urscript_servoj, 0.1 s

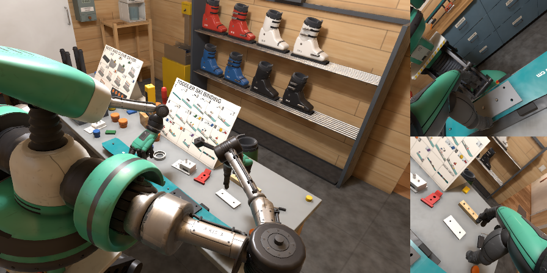R joints 59 90 -53 133 61 -64 52, 440 -295 174, 1 1 -100, 100 -3 1, 64, tips 15 8 125, 23 87 125, 7 87 125, -10 40 66, -21 39 59. L joints 93 21 -99 77 113 -107 -140, 437 90 94, 1 -3 -100, 96 -29 2, 75, tips 15 -2 125, 24 -92 126, 6 -92 125, -10 -40 66, -22 -39 59. Torso joints 252. Base. Camera -255 -528 817, 75 37 -55, 47 -88 5
servoj([1.0300, 1.5653, -0.9257, 2.3245, 1.0627, -1.1108, 0.9062]) # right
rq_move(86) # right
set_thumb([0.015, 0.008, 0.125]) # right
set_index([0.023, 0.087, 0.125]) # right
set_middle([0.007, 0.087, 0.125]) # right
set_ring([-0.010, 0.040, 0.066]) # right
set_little([-0.021, 0.039, 0.059]) # right
servoj([1.6306, 0.3752, -1.7250, 1.3447, 1.9702, -1.8677, -2.4468]) # left
rq_move(56) # left
set_thumb([0.015, -0.002, 0.125]) # left
set_index([0.024, -0.092, 0.126]) # left
set_middle([0.006, -0.092, 0.125]) # left
set_ring([-0.010, -0.040, 0.066]) # left
set_little([-0.022, -0.039, 0.059]) # left
set_torso([0.252])
set_base([0.000, 0.000, 0.0000])

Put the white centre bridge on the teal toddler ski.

servoj([0.9798, 1.4249, -0.9787, 2.2604, 0.8604, -1.1698, 1.0650]) # right
rq_move(93) # right
set_thumb([0.015, 0.012, 0.125]) # right
set_index([0.023, 0.085, 0.125]) # right
set_middle([0.007, 0.084, 0.125]) # right
set_ring([-0.010, 0.040, 0.065]) # right
set_little([-0.021, 0.039, 0.058]) # right
servoj([1.6546, 0.4283, -1.7187, 1.3679, 2.0319, -1.8441, -2.3478]) # left
rq_move(57) # left
set_thumb([0.015, -0.001, 0.125]) # left
set_index([0.024, -0.091, 0.126]) # left
set_middle([0.007, -0.092, 0.125]) # left
set_little([-0.021, -0.039, 0.058]) # left
set_base([0.000, 0.000, -0.0001])
